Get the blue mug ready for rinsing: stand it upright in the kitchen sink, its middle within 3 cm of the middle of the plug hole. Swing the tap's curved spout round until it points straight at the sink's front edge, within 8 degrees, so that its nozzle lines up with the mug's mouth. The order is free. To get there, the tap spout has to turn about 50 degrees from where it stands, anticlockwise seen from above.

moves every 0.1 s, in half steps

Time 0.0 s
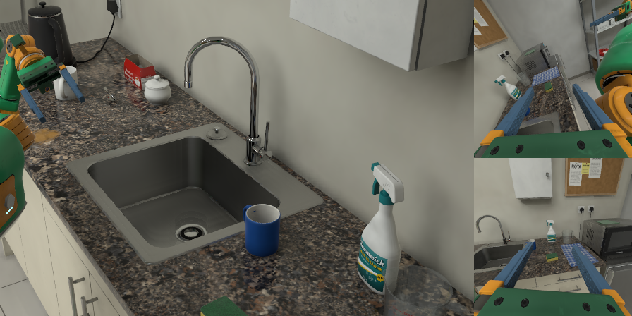C530 R404658456592506538537513408080e351705438 L411661572554529421417531454080e362691619

hold
L504500502499500501500
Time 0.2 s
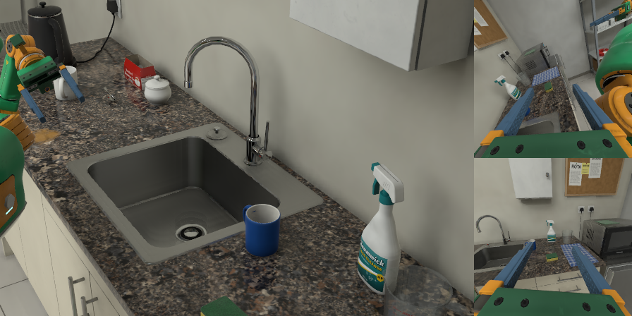C530 R404658456592506538537513408080e351705438 L411661572554529421417531454080e362691619

L518500505495496507500
L541500509494490517500e519488512
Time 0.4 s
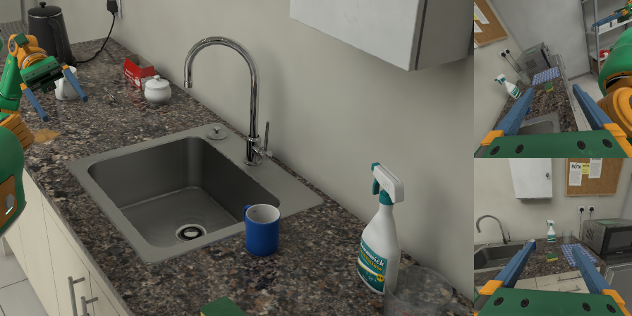C530 R403658456592506538537513408080e351705438 L413661573554529421416527452080e362691620

L569502513489484526500e540482520
L598508516484478536500e550474522
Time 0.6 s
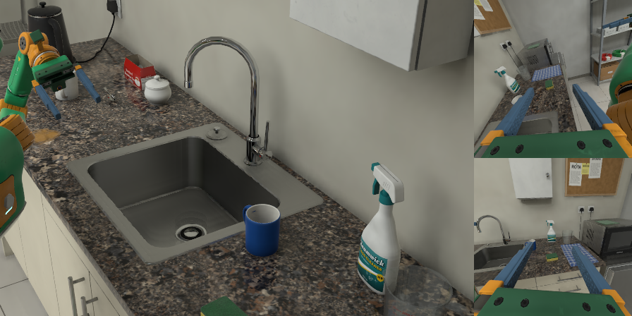C530 R403658456592506538537513408080e351705438 L421661575555531423417515447080e367689622

L624522514484470545500e563468521
L645538511486462550500e577462519
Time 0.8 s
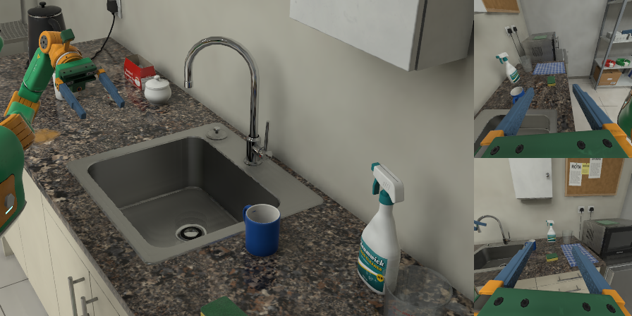C530 R403658456592506538537513408080e351705438 L435663576557537426422497438080e373685624

L657556503490456552500e580458514
L663576495498450551500e589458503
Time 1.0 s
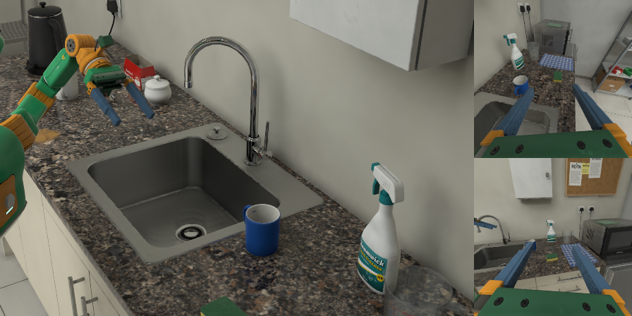C530 R404658456592506538537513408080e351705438 L453670576559547434434481428080e382680626

L659594488505446544500e597458493
L648604484514446533500
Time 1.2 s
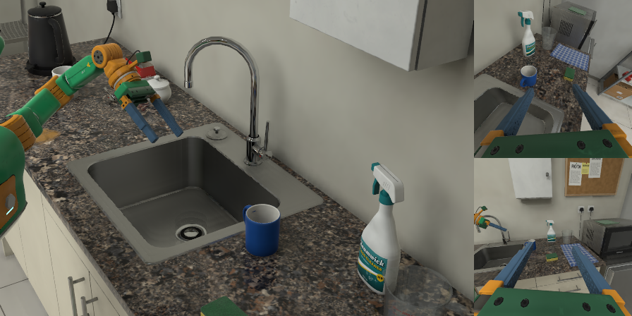C530 R404658456592506538537513408080e351705438 L470680574561558446452473417080e393676625

L631608481520450522500
Re499500501 L610602476524458508500e585470463
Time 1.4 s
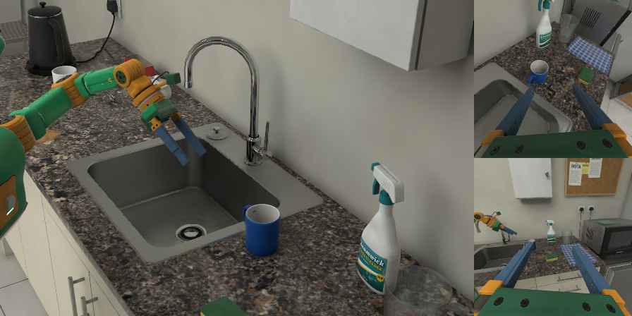C530 R404658456592507538537513408080e351705438 L483691571563567461468476408080e404672622

L592592470526468498500e577474457
R497500500 L572576469526480490500e566476454
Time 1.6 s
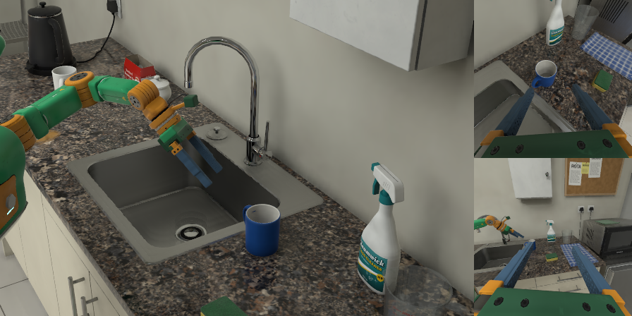C530 R404658456592507538537513408080e350705438 L493701567567570473477485404080e413669617

L553566466523488487500e556484455
L538548468518496487500e544490460
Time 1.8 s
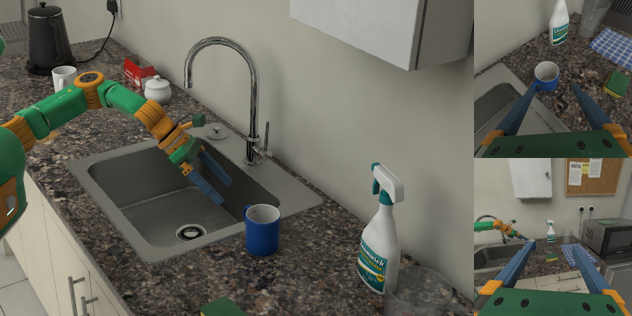C530 R404658456592507538537513408080e350705438 L498707564570568481479494402080e419667612

L527536470513500488500e534494466
L517524480508502490500
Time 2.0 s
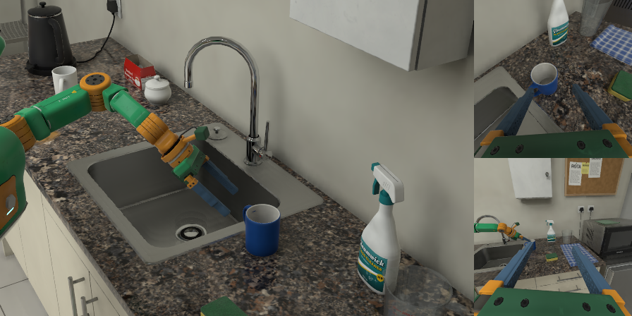C530 R404658456592506538537513408080e350705438 L501711561573567484479499402080e423666609

L506510489503502494500
hold
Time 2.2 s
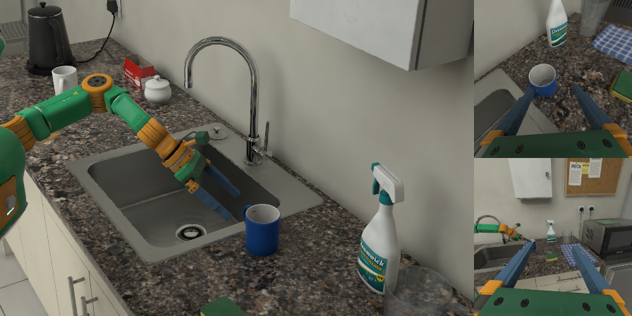C530 R404658456592506538537513408080e350705438 L502712560574566484478500402080e424667607

hold
hold
hold
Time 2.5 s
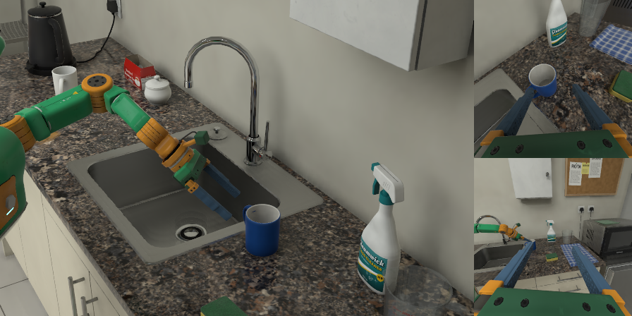C530 R404658456592506538537513408080e350705438 L502712560574566484478500402080e424667607

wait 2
L496500501
hold
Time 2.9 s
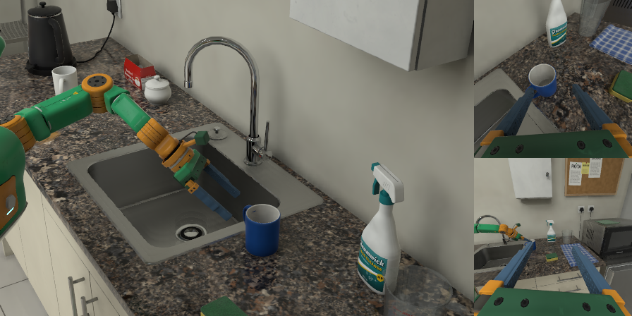C530 R404658456592506538537513408080e350705438 L502712560574566484478500402080e424667607

hold
hold
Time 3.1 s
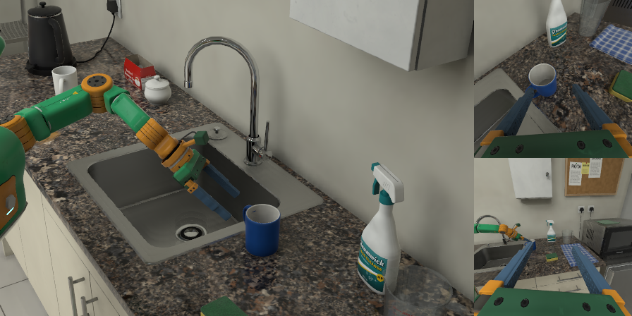C530 R404658456592506538537513408080e350705438 L502712560574566483478500402080e424667608

L513504496500500500490
L527510491500500500473
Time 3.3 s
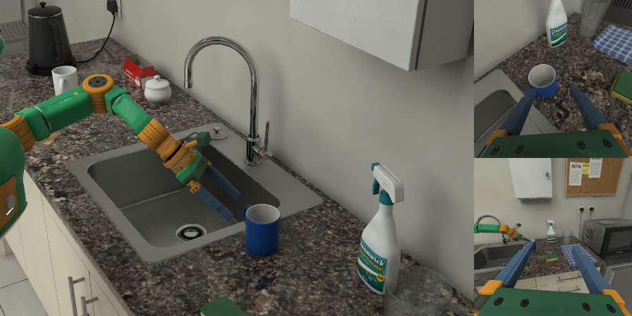C530 R404658456592506538537513408080e351705438 L503712560573566484478500402072e424667607

L542514486
L547518484501500499492
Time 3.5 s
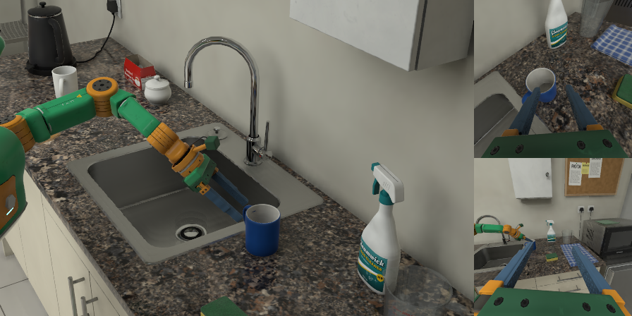C530 R404658456592506538537513408080e350705438 L509714557573566484478500402045e427667603

L546520485
L539522489
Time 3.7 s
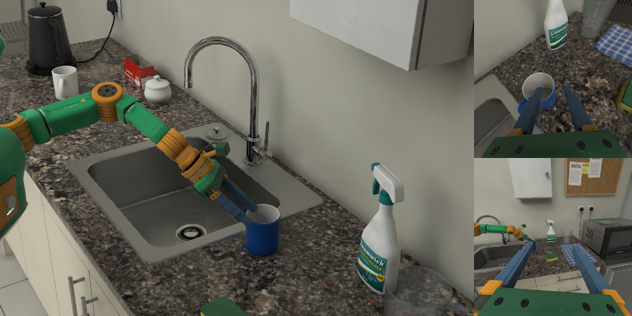C530 R404658456592507538537513408080e350705438 L512716556573566484478500402045e430668599

L529524493
L521524497
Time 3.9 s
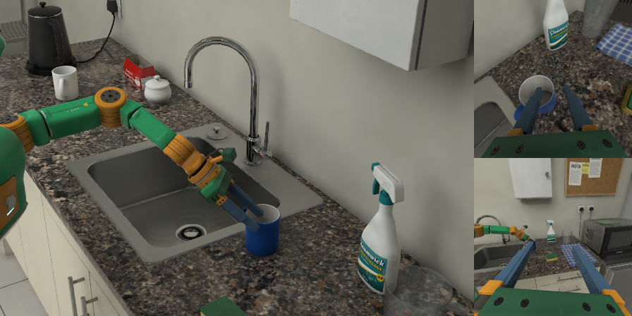C530 R404658456592506538537513408080e350705438 L517719555573566484478500402045e432670595

L516524499
L513520499
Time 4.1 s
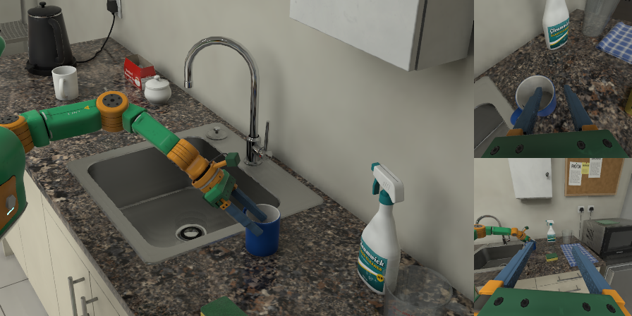C530 R404658456592506538537513408080e350705438 L518722555573566484478500402045e433672594

L506510500
L500504500
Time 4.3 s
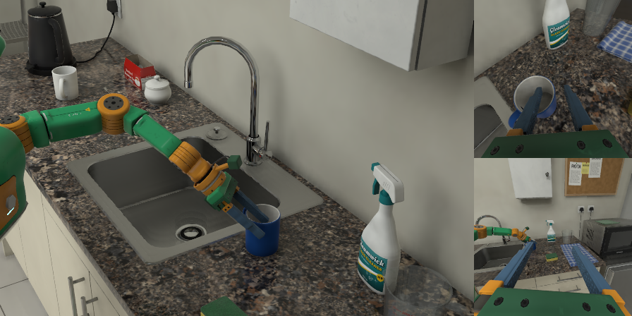C530 R404658456592506538537513408080e350705438 L519723554573566484478500402045e434673592

hold
L499498501500500500460
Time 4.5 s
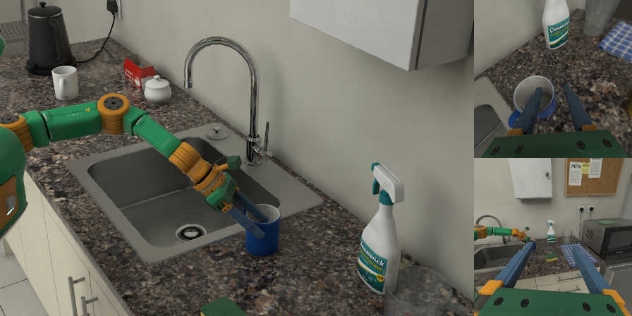C530 R404658456592506538537513408080e350705438 L519723554574566484478500402045e434673592

L499498501500500500460
L499500501499500499460
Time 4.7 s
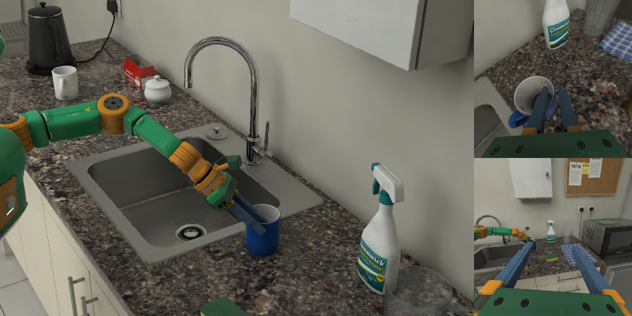C530 R404658456592506538537513408080e350705438 L519723554574566484478500402009e434673592

L497500500499500499480
hold
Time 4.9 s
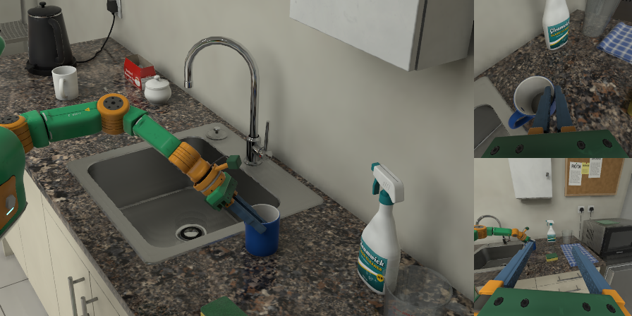C530 R404658456592506538537513408080e350705438 L519723554574565483478500402008e434673593

hold
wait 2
L494486503
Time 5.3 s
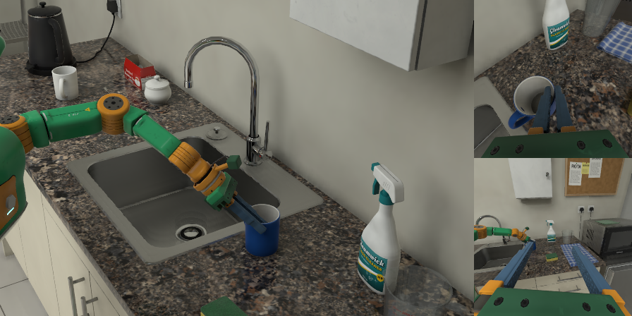C530 R404658456592506538537513408080e351705438 L519723554574565484478500402008e434673593

L491470502
L489452502e494472508
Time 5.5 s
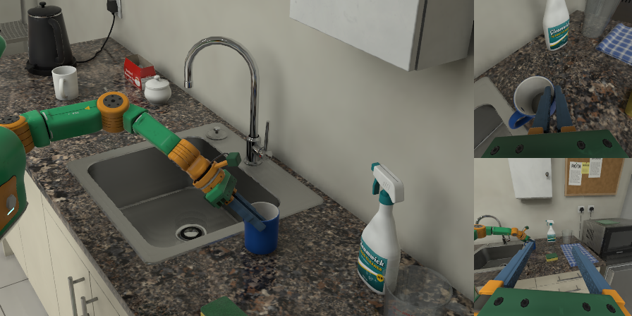C530 R404658456592507538537513408080e350705438 L519720554573566483478500402008e433671594

L486446505
L487452504
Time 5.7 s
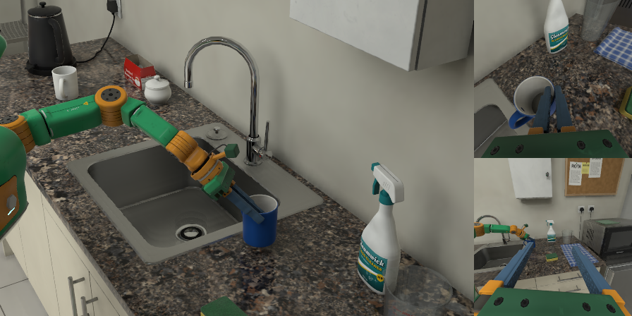C530 R404658456592506538537513408080e351705438 L517715555574566484479500402008e432668595

R496500501 L490464501
hold
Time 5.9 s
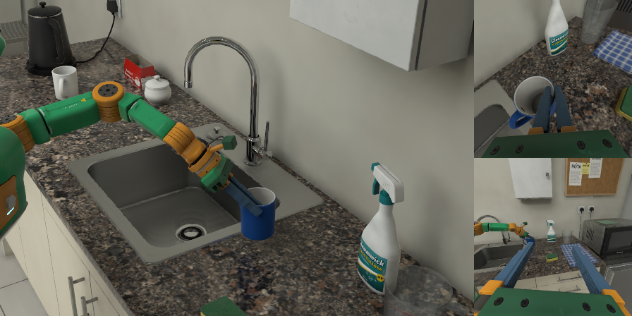C530 R404658456592506538537513408080e351705438 L516711555574566484478500402008e432666596

L497494500
hold
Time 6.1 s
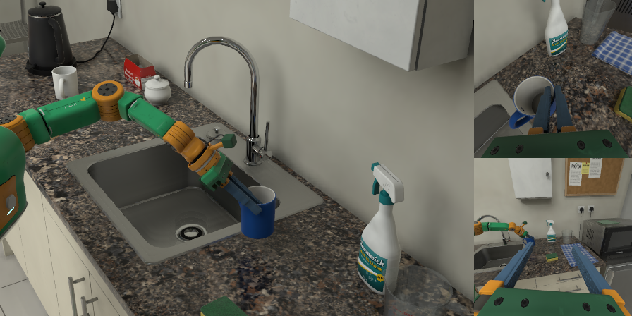C530 R404658456592506538537513408080e350705438 L516711555574566483478500402008e432666596

hold
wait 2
L497496503
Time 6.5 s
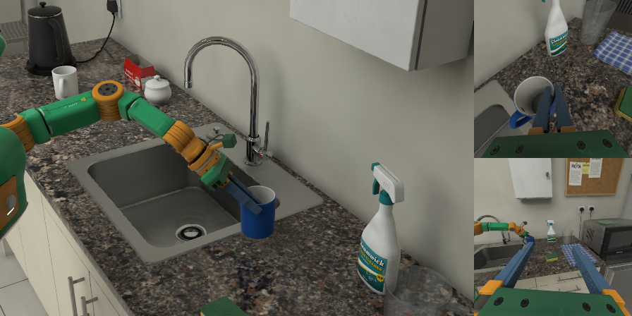C530 R404658456592506538537513408080e351705438 L516710555574565483478500402008e432666596

hold
L497496500
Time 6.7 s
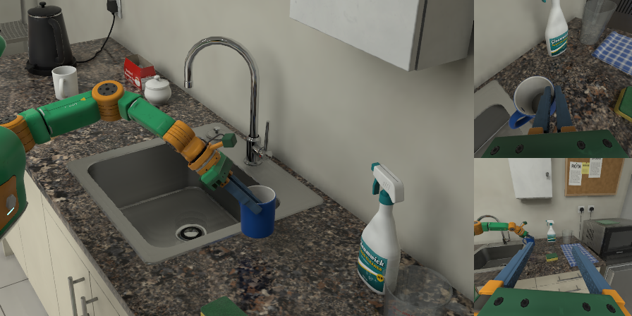C530 R404658456592506538537513408080e351705438 L516710555574566483478500402008e431666596

hold
hold
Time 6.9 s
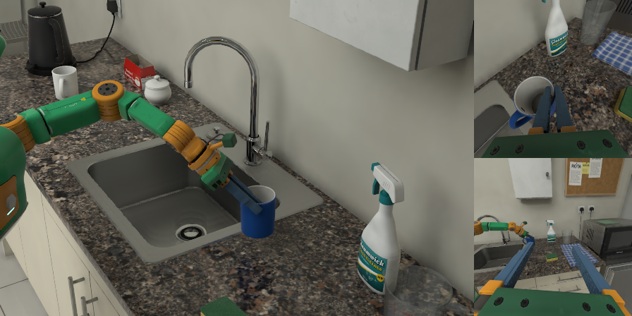C530 R404658456592506538537513408080e351705438 L516710555574566483478500402008e432666596

hold
L489498518503494500500
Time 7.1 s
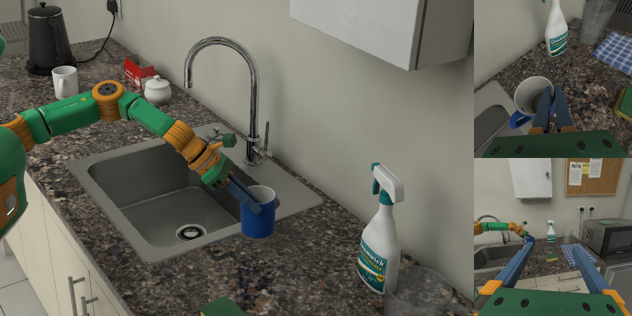C530 R404658456592506538537513408080e350705438 L516710555574566484479500402008e432666596

L483498537503486500500
L475498558501476501500
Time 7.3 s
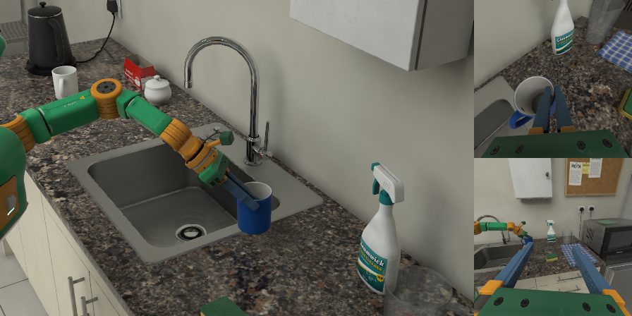C530 R404658456592506538537513408080e350705438 L514710560574566489485500401008e430666598

L467500576501470501500
L463502587501466501500
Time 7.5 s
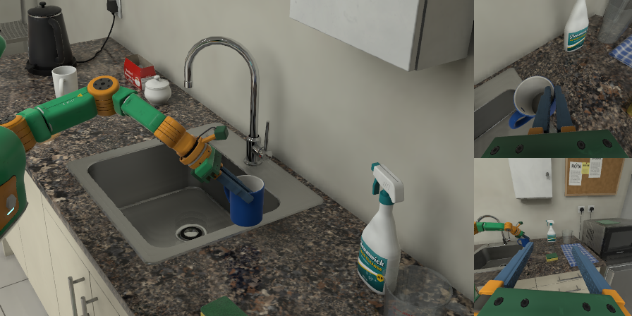C530 R404658456592506538537513408080e350705438 L511710568575566498497500400008e428666602

L460502593501464501500
L459502594501462501500
